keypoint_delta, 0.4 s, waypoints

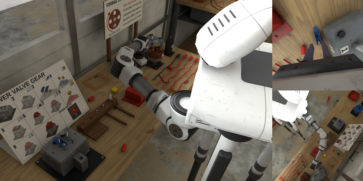R 40 905 1263, -12 99 12, -68 -17 72, 27. Base. Camera 957, 3 64 76, 100 -5 0

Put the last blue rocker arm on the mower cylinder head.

R493534507501500501501500501 B500500500
